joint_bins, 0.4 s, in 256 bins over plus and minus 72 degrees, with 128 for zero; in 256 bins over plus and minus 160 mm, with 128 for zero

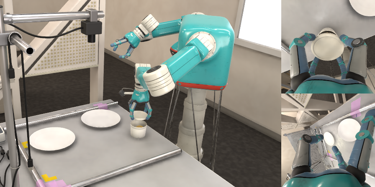R joints 77 6 -55 107 32 -106 -63, 422 101 342, 67 23 -71, -71 49 -51, 36, tips 0 -25 123, 96 0 109, 0 25 123, -96 0 109. L joints 41 74 -66 140 -118 80 47, 268 290 112, 0 0 -100, 88 -48 0, 80, tips 0 46 123, 49 0 123, 0 -47 123, -45 0 123. Torso joints 471. Camera 97 1638 792, 12 -91 -39, -99 -16 7

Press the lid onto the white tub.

128 128 128 128 128 128 128 73 128 128 128 128 128 128 128 128 128 128 128 128 129 125 124 115 139 123 117 129 128 118 124 114 128 122 128 142 122 141 128 122 128
